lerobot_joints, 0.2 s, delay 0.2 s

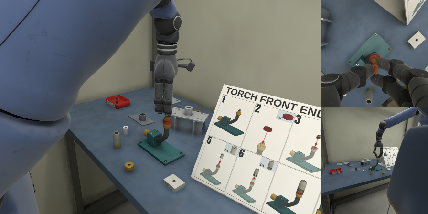R joints 139 12 -119 119 -52 34 -31, 584 59 176, 0 -1 -100, -68 -73 1, 0, tips 0 -12 176, 15 13 179, -15 4 176. Torso joints 555. Camera 177 -515 495, 51 76 -41, 83 -55 2
{"j1.pos": 138.9, "j2.pos": 12.2, "j3.pos": -119.0, "j4.pos": 118.9, "j5.pos": -52.5, "j6.pos": 34.0, "j7.pos": -31.4, "grip.pos": 0, "thumb_x.pos": 0.0, "thumb_y.pos": -11.9, "thumb_z.pos": 176.0, "index_x.pos": 15.2, "index_y.pos": 13.1, "index_z.pos": 178.5, "middle_x.pos": -15.2, "middle_y.pos": 3.6, "middle_z.pos": 175.8, "t1.pos": 554.8}

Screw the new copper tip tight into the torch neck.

{"j1.pos": 135.3, "j2.pos": 13.5, "j3.pos": -115.1, "j4.pos": 117.8, "j5.pos": -58.0, "j6.pos": 32.9, "j7.pos": 13.0, "grip.pos": 0, "thumb_x.pos": 0.0, "thumb_y.pos": -4.4, "thumb_z.pos": 172.6, "index_x.pos": 15.2, "index_y.pos": 3.2, "index_z.pos": 174.7, "middle_x.pos": -15.2, "middle_y.pos": 3.1, "middle_z.pos": 175.6, "t1.pos": 555.7}
